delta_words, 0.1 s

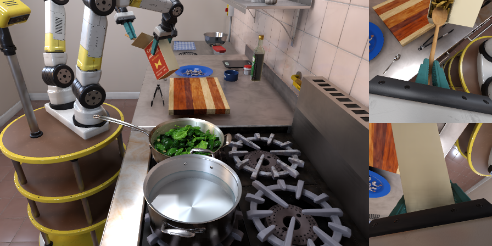R -135 362 1410, -32 87 36, -74 0 -67, 70. L -303 327 1596, 39 82 -42, -74 1 -67, 11. Camera 624, 0 50 87, 100 0 0

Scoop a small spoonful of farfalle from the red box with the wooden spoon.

R left 1 down 2 away 2 tipaway 3 tipleft 3 close 5 L left 3 up 2 away 4 tipnear 2 tipright 1 close 11
